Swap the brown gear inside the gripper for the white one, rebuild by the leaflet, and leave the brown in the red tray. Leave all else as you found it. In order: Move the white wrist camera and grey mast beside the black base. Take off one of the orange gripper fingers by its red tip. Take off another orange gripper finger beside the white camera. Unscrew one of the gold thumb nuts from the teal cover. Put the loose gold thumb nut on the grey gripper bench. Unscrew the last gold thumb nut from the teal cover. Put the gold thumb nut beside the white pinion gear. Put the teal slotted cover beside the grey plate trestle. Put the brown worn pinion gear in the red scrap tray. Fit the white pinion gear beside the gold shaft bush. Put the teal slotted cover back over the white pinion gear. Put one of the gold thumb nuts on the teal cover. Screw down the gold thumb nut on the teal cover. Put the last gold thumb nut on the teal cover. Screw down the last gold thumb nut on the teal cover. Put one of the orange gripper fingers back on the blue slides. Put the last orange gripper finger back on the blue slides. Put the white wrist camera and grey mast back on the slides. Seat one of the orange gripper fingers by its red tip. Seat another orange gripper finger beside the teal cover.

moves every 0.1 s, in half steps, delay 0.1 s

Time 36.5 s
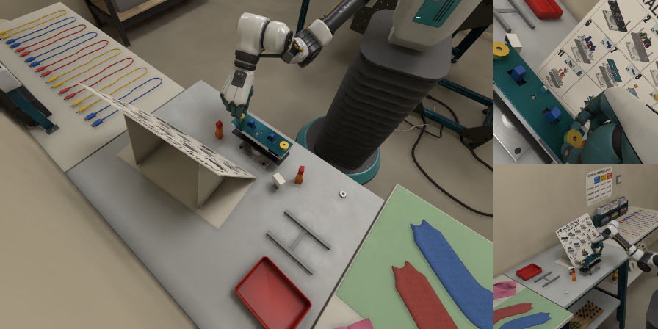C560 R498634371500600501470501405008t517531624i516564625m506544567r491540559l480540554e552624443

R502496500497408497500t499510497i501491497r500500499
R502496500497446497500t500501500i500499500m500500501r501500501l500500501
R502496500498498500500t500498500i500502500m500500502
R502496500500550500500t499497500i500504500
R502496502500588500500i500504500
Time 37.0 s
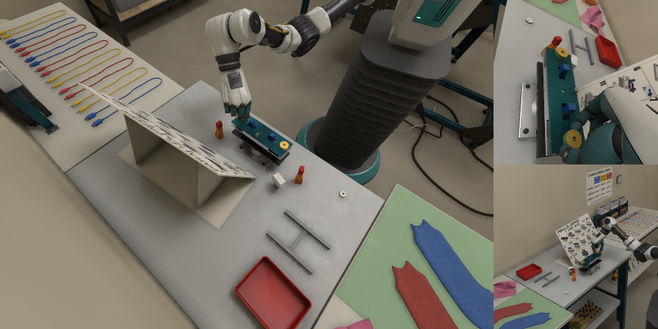C560 R498634372500600500529500404010t518528624i516564625m506544566r491540559l479540553e547612439

R502496502500610500500
R502496500500620500500t500498500r500500501
R504496499500624500500t499498500m500500503r499500503l500500502
R504496499500626502500t499497500i499501500m500500505r499500503
R504496499502628502500i499502500m500500505r499500503
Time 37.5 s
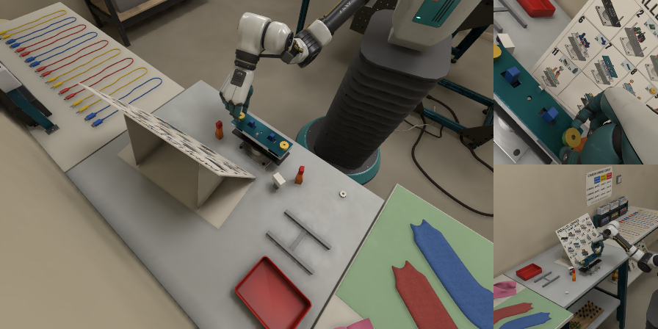C560 R498634372501600500446501416015t516526624i516568625m506544568r491540560l479540554e555627442

R504496501502628500500t499504500i499497500m500500505r500500505l500499505
R504496499502626500500t499504500i500497500m500500503
R504496501502618500500l500500503
R504496501504578501500t500499500i500501500
R504496501504528501500t501504499i501495499m500500499r500501499
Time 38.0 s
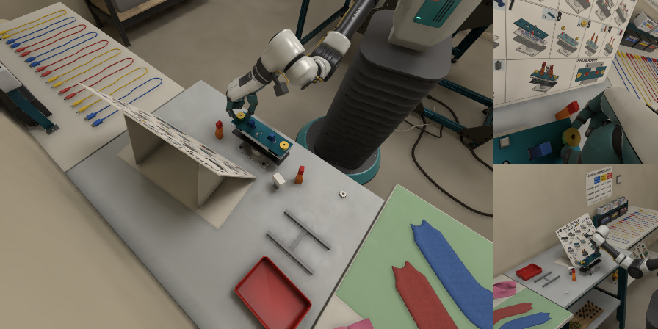C560 R498634372501600499400501503012t515528624i515568625m506543574r490540566l479539560e569625424

R503496503502460500500t501511497i502488497m500500497r500500497l500500498
R503496503500410500500t502518495i503482495l501500497
R504496501500380500500i502482494m500500497r500500497
R504496499500374500500t501515495m500500497r500500497l501501497
R504496499500372500500t500515495m500500497r500500497
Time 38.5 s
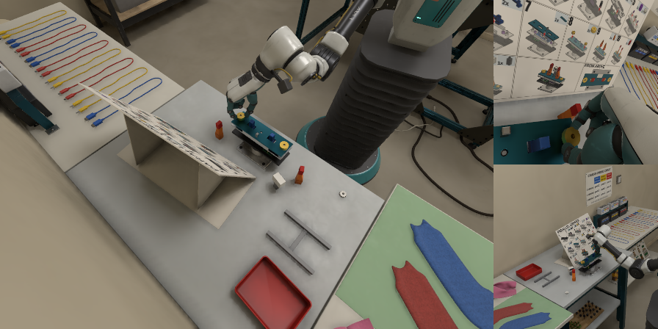C560 R498634372500600500404500471008t516532623i516565625m506543571r491540563l479539557e566628429

R504494499500374500500i503483495m500500497r500500497l500500498
R504494499500374498500m500500497r500500497l500500498
R502496498498374498500
R502496498498382498500t502516495m500500497r499501498l500501498
R502496498498392498500
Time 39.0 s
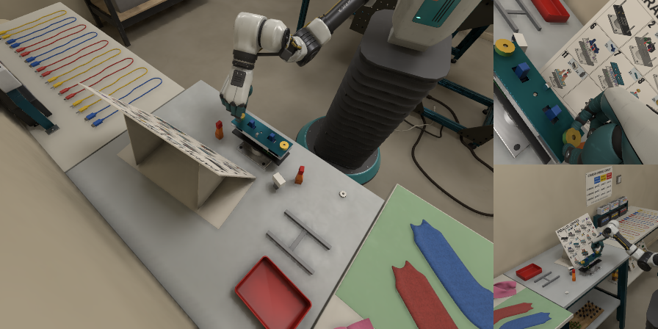C560 R498634372500600502477502403008t515531623i515564625m506543567r491540559l479540553e551623444

R504496499498418500500
R504496499498456500500m500501498r500501498l500501499
R506498501498484500500
hold
R504498501t502518494i502486495m500501499r500502499l500500499
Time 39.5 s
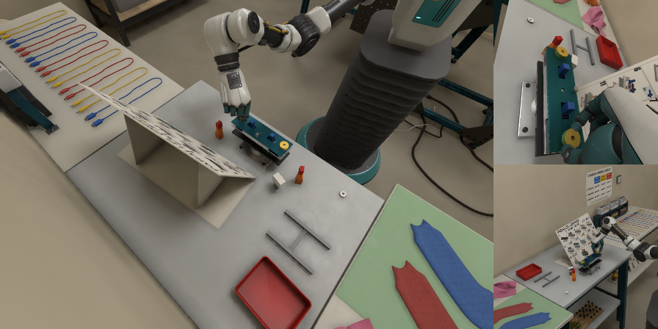C560 R498634371500600500533500406009t515530624i516563624m507544563r490541557l478541552e547611438

hold
hold
R504498499500504500500t501514496i502489497
R504498499500510500500t501505499i501496499
R504498499500544500500t500499500i500501500r500499500
R504498501502580500500t500497500i500503500
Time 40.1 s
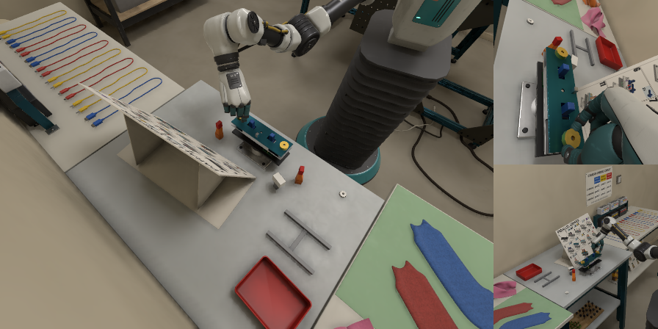C560 R498634371500600500532500405010t515529624i516563624m507545562r490543556l478541551e547611438

R506498501502608500500t501498500i500504500
R506496501500620502500i500503500
R504496501500626502500
R504496501500628502500t500498500m500499504r500500503l500500502
R502494500500626502500i500502500m500498507r500499503l500499503
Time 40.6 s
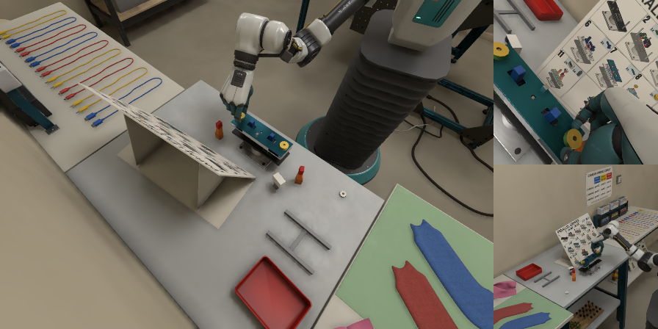C560 R498634371501600501452501413015t515526624i516568624m507545562r490542556l478541551e555626443

R504496501502628502500t500502501i500501501m500499511r500498510l501498509
R502494500502628502500t500504501i500498501l501498507
R504496501502626502500
R503496503503592503500i500496500
R502496502t500504499i500497499
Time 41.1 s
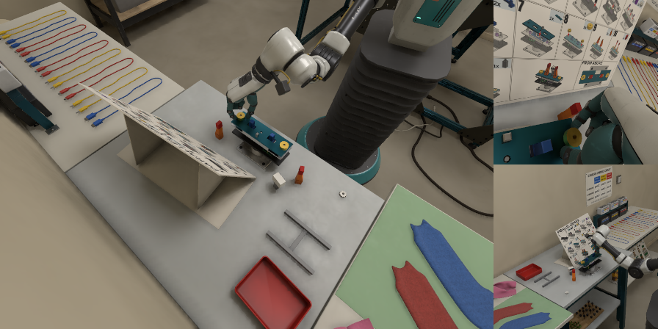C560 R498634371501600499400501497012t515528625i516567626m507544574r490540566l479539559e569625424

R501496504502480500500t500508498i500492498m500500498r500501498l500500498
R503496503500424500500t501513496i501488496m500500497r500500497
R503496503500388500500t500513496i501488497m500500497l501500497
R503496503500374502500t499514496i502487497m500500497r500500497
R503496503500372500500i502486496m500500497r500500497l501501498
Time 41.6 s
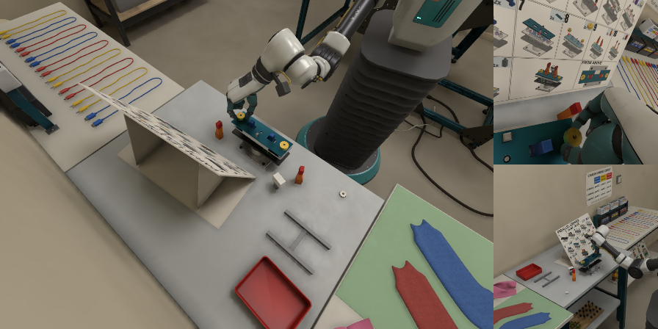C560 R498634371501600500403501478009t517531624i515566625m507544571r490540564l479539557e567627428

R503496503498370500500m500500497r500500497l500500498
R502496502498372500500m500500497r500500497l500500498
R502496502498374500500m500500497r500500497l500500498
R502494500498380500500
R502494500498388500500m500500497r500501498l500501498
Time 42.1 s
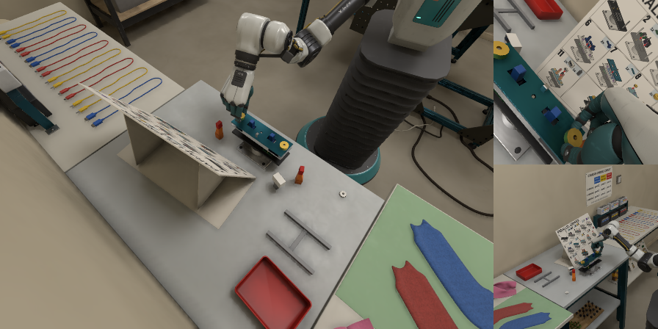C560 R498634372500600501470501404008t516531624i515565625m507544567r491540559l479540554e552624444

R502494500498406500500t499509497i501492498m500500499
R502494498498442500500t500502500i500498500m500500501r500500501l500500501
R502496498498488500500t500499500i500502500
R502496500498544500500t500497500i500504500
R504496501500586500500t499497499i500505500
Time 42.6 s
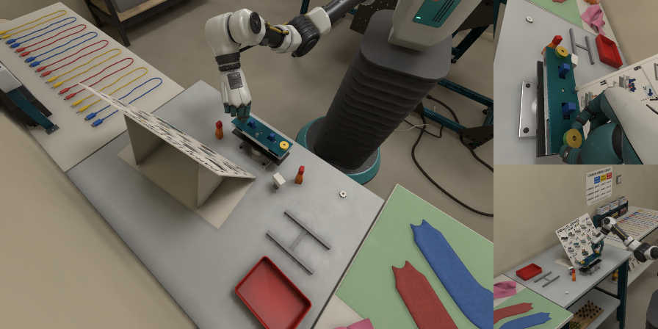C560 R498634372500600501530501405011t517528625i515565625m507544566r491540559l479540553e547612439

R504496501500610500500
R504496499500620502500i500501500
R504496499500626502500t499497500m500500504r500500502l500500502
R504496499500626502500m500500506l500499504
R502496498500626500500i500501500
